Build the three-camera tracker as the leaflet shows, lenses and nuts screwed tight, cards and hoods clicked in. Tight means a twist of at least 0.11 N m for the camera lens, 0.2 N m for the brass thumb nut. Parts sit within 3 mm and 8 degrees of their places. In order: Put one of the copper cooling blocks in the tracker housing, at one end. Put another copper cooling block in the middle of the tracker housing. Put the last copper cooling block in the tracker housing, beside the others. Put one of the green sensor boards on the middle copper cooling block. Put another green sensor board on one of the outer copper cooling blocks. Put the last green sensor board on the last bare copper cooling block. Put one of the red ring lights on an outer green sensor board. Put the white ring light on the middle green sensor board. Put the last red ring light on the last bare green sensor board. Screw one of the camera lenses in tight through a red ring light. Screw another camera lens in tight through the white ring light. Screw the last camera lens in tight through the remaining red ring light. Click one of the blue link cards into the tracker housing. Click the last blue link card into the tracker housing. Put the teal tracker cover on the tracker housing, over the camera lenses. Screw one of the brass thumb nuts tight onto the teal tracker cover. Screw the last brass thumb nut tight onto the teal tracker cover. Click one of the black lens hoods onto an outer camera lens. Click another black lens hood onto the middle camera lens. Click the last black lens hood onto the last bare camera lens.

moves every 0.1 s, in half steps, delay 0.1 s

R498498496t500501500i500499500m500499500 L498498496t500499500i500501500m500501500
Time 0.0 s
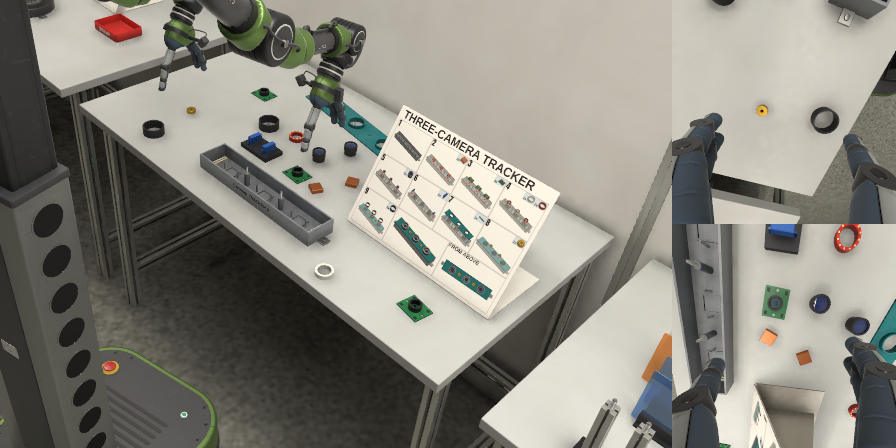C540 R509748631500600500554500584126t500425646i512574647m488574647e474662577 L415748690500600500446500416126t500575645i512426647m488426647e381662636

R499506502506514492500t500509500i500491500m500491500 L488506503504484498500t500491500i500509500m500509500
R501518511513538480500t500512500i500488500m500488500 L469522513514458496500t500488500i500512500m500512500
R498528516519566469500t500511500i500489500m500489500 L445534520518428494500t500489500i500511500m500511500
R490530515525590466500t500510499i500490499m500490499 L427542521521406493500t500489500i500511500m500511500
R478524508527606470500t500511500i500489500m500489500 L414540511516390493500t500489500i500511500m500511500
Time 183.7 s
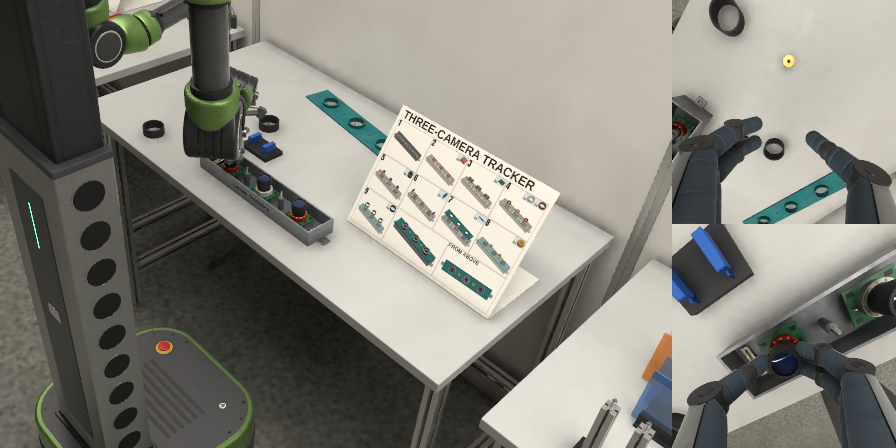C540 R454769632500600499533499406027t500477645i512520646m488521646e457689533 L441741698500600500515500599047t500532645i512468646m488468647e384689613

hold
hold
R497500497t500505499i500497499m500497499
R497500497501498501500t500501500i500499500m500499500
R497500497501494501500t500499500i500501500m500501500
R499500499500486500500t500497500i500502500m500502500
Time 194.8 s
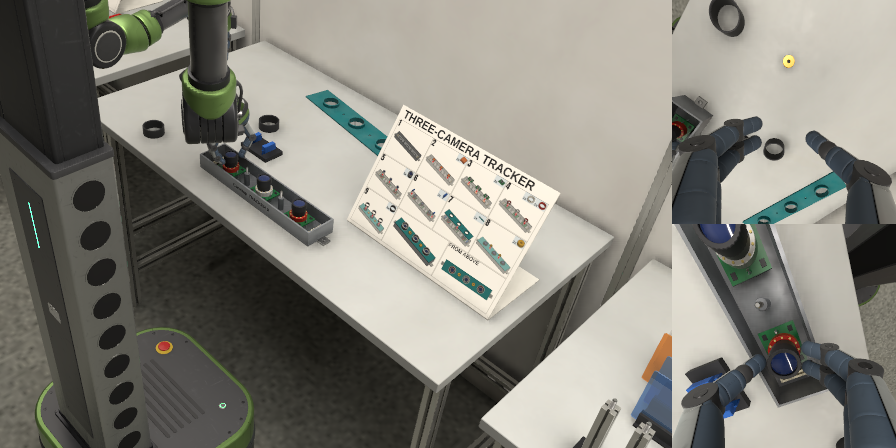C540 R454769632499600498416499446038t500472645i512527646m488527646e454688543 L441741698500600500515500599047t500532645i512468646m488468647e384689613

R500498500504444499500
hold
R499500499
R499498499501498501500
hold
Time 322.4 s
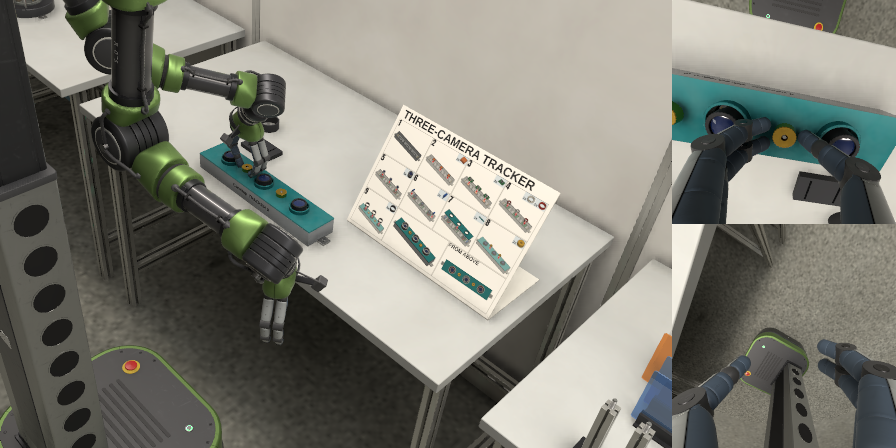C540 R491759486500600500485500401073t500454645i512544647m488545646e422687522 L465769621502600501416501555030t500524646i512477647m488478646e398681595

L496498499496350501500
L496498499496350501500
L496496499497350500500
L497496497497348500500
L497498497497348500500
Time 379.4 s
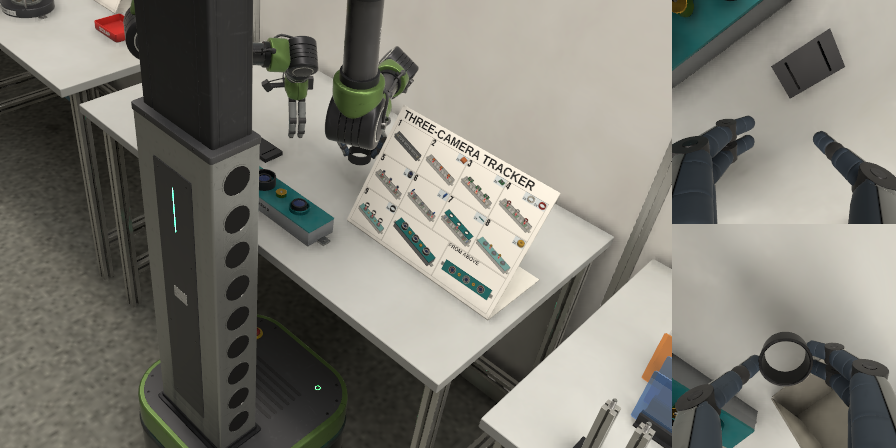C540 R532759630503600500599497510047t500468644i512532646m488533646e521689549 L491759656500600500485500599064t500541645i512460647m488460646e413684617

R392500367499434501500
R397500366499438501500
R404500370499446501500
R411502377499454501500
R428506400499466501500
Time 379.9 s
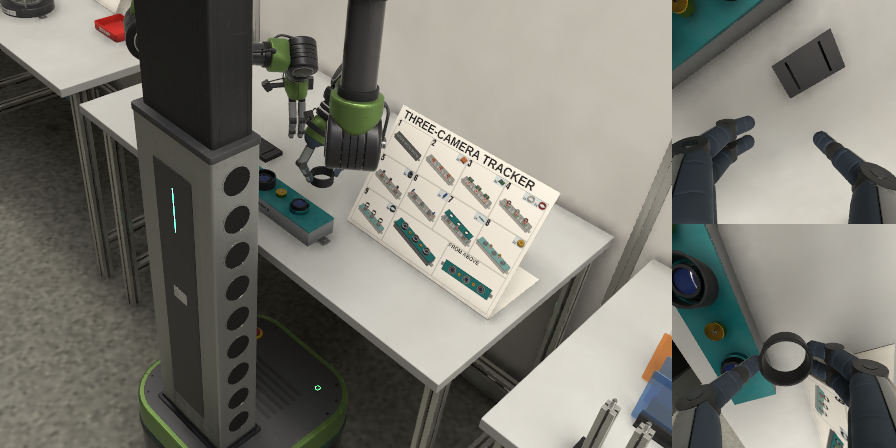C540 R507759602503600501582497558047t500468644i512532646m488533646e520687527 L491759656500600500485500599064t500541645i512460647m488460646e413684617

R449514429499478501500
R470516459500488503500
hold
hold
hold
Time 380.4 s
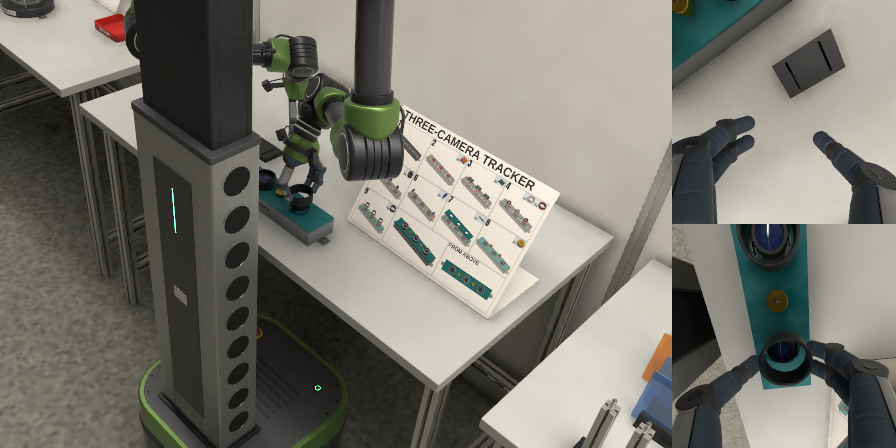C540 R497761587502600501571498570047t500468644i512532646m488533646e527684518 L491759656500600500485500599064t500541645i512460647m488460646e413684617

R499500499
hold
hold
R500508500
R499516499499500501500
R499522499
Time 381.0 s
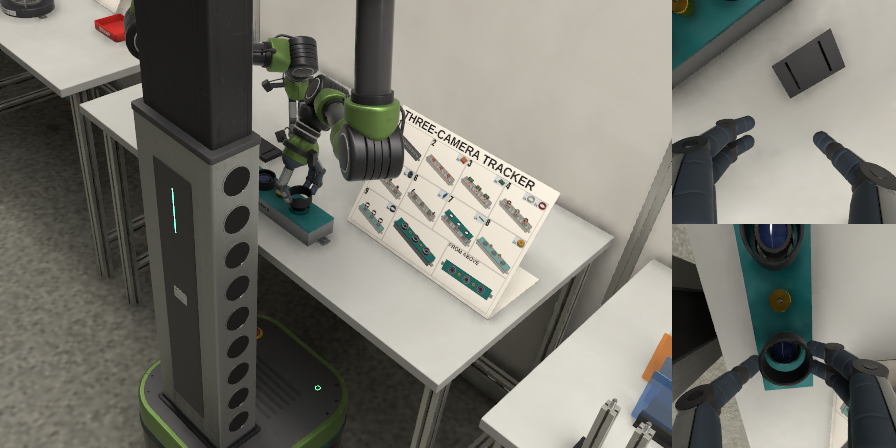C540 R497762587501600501571498570047t500468644i512532646m488533646e527684518 L491759656500600500485500599064t500541645i512460647m488460646e413684617

R499522499
R500522500t500534487i500470490
R501520499
R501514499
hold
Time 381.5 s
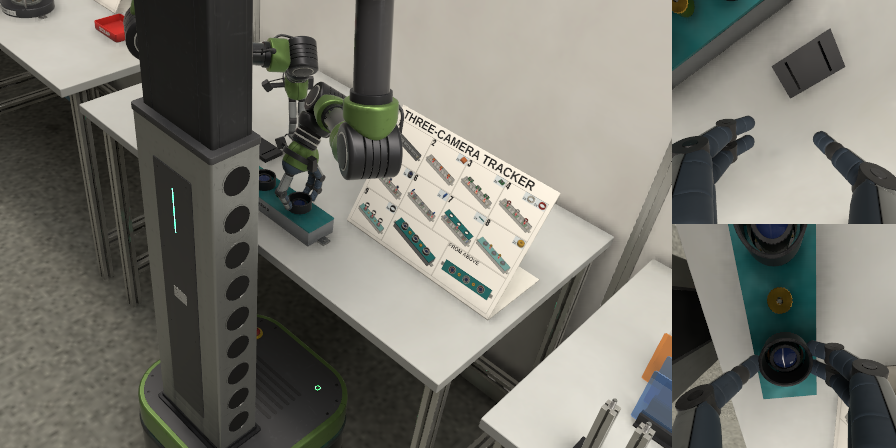C540 R497766587501600500571499570047t500468644i512532647m488533646e526685519 L491759656500600500485500599064t500541645i512460647m488460646e413684617

hold
hold
R497506500
R497512500
R499518499
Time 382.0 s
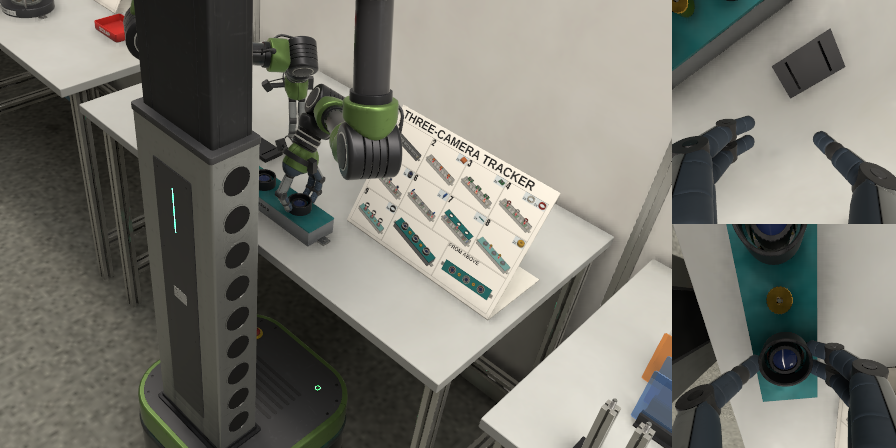C540 R497767587501600500571499570047t500468644i512532646m488533646e526685519 L491759656500600500485500599064t500541645i512460647m488460646e413684617

R499522499
R500522500t500535486i500471491m500471492
hold
R499510501
R499502501
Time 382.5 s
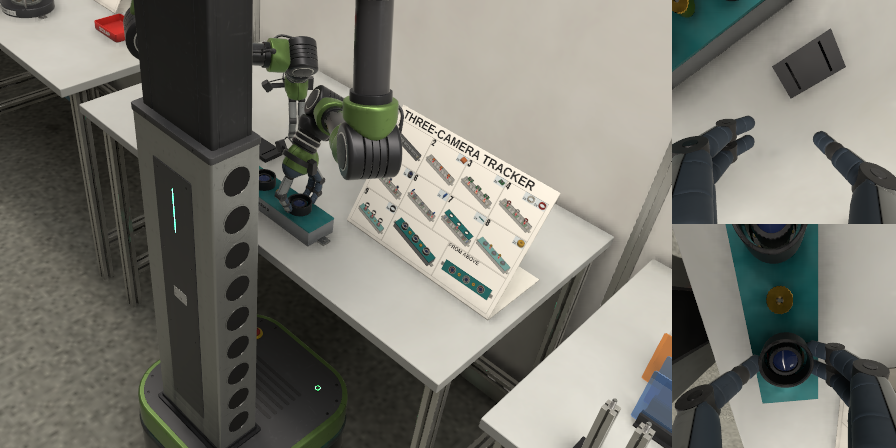C540 R497768587501600501571499570047t500469644i512532646m488533646e526685519 L491759656500600500485500599064t500541645i512460647m488460646e413684617

R499496501
R499490501
hold
hold
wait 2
R499496501t500518495i500485497m500485497
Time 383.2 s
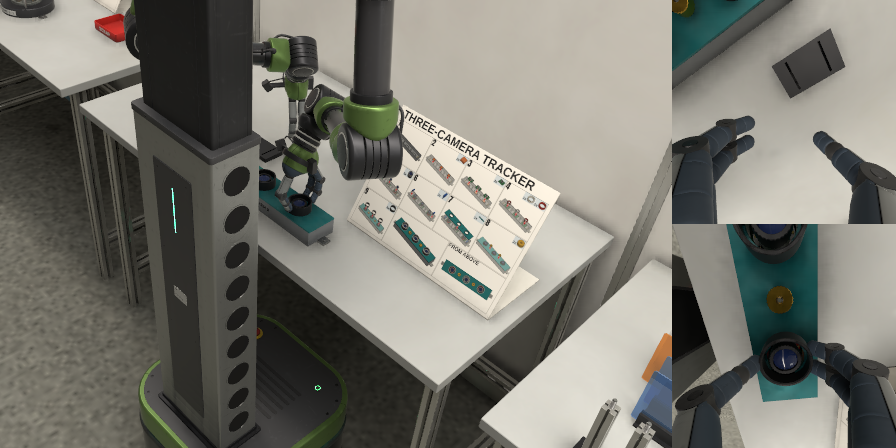C540 R497767587501600501571499570047t500469644i512532646m488533646e526685519 L491759656500600500485500599064t500541645i512460647m488460646e413684617

R499498501t500501500i500499500m500499500
Rt500499500i500501500m500501500
R497496500t500498500i500503500m500503500
R497486500t500497500i500504500m500504500
R499472499500498500500t500492500i500508500m500508500
R500446497500494500500t500490501i500508500m500508500
R500416494504488501500t500493501m500505500
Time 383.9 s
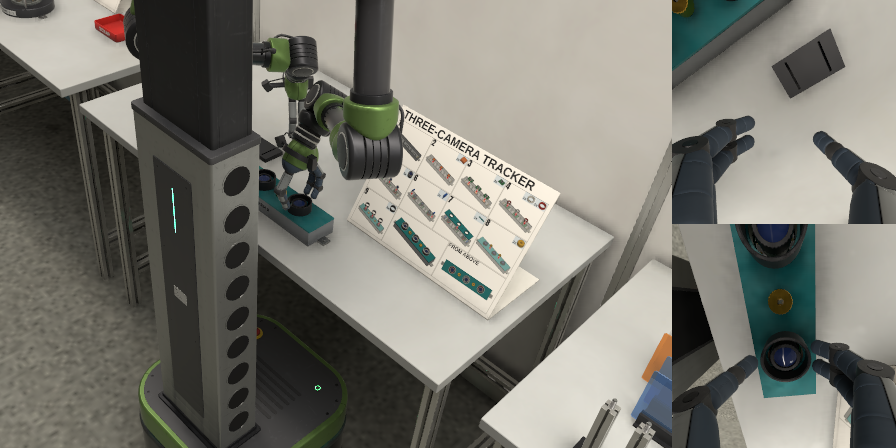C540 R497765587501600501571499570058t500463645i512537647m488538646e526685519 L491759656500600500485500599064t500541645i512460647m488460646e413684617

R497390483516474510500
R494378466530456518500
R489388432534440525500
R480408401530430524500
R473444383510432513500
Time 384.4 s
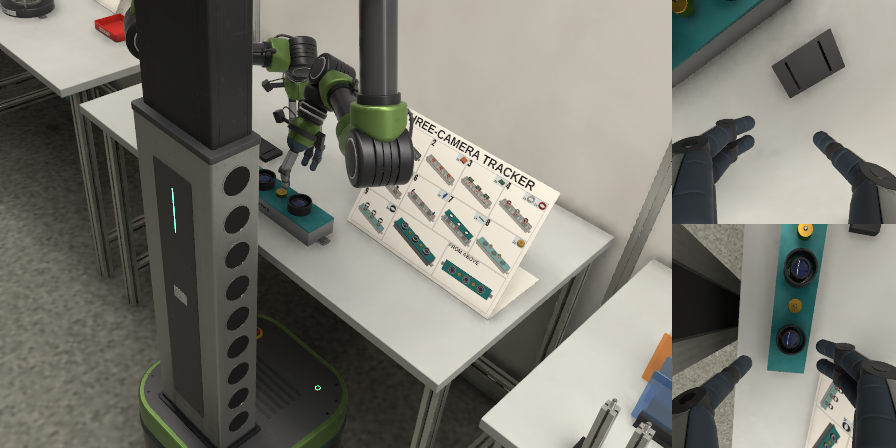C540 R495743581489598515550493586070t500456645i512543647m488543646e529680507 L491759656500600500485500599064t500541645i512460647m488460646e413684617

R470476380493438499500
R476502402486454489500 L500500500
R483514429487468487500
R489514460490482490500
hold
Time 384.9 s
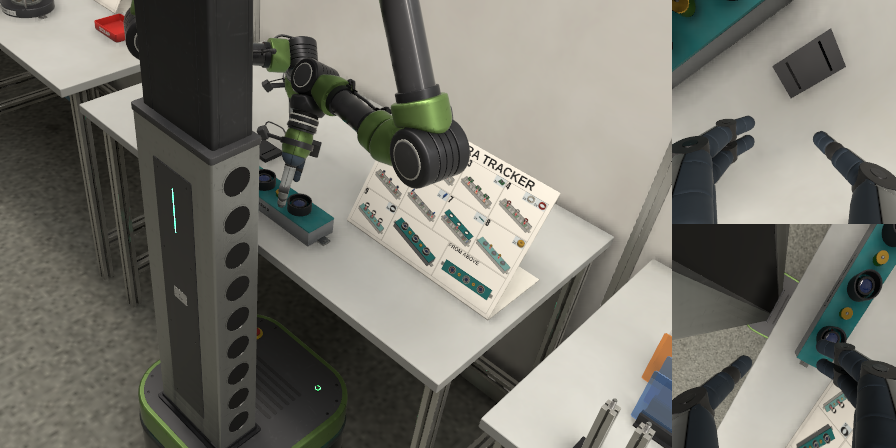C540 R490739560486599507517495598070t500456645i512543647m488543646e549673503 L491759656500600500485500599064t500541645i512460647m488460646e413684617

R496504493
hold
hold
hold
hold
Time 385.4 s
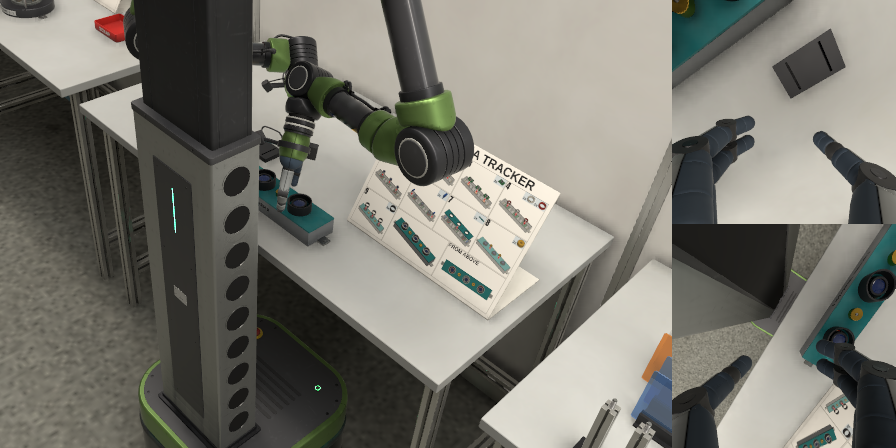C540 R490740559488599505514497599070t500456645i512543647m488543646e552674506 L491759656500600500485500599064t500541645i512460647m488460646e413684617

hold
hold
hold
R499500499
hold
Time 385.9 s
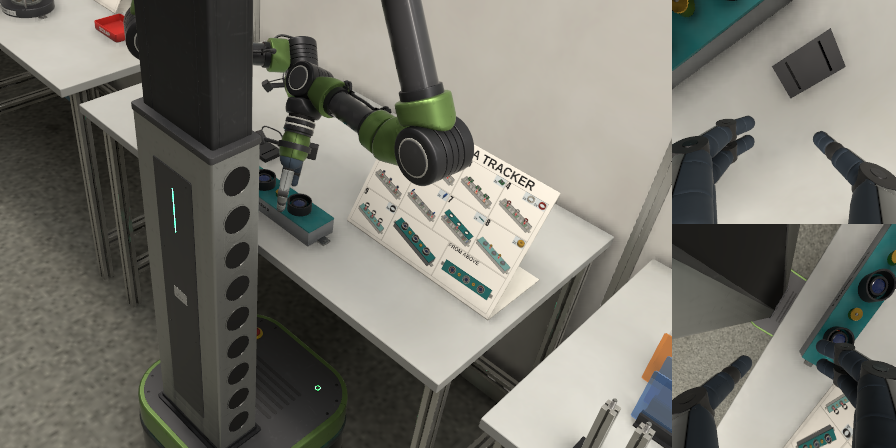C540 R490740559488599505514497599070t500456645i512543647m488543646e552674506 L491759656500600500485500599064t500541645i512460647m488460646e413684617

hold
hold
hold
hold
hold
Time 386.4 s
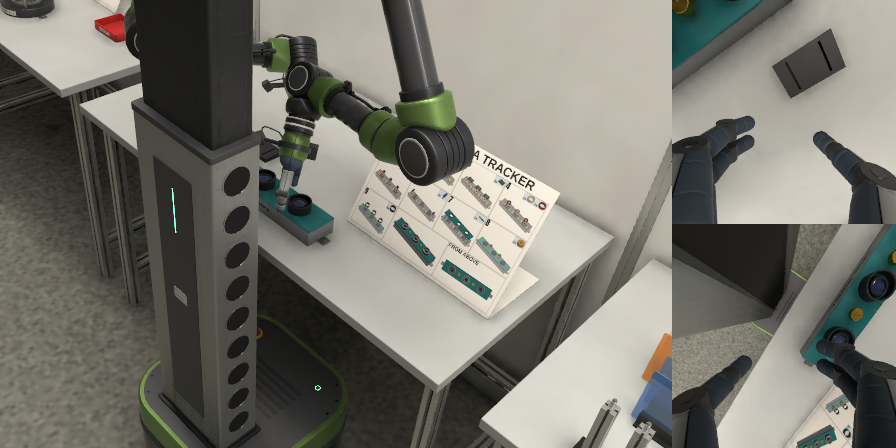C540 R490740559488599505514497599070t500456645i512543647m488543646e552674506 L491759656500600500485500599064t500541645i512460647m488460646e413684617

done
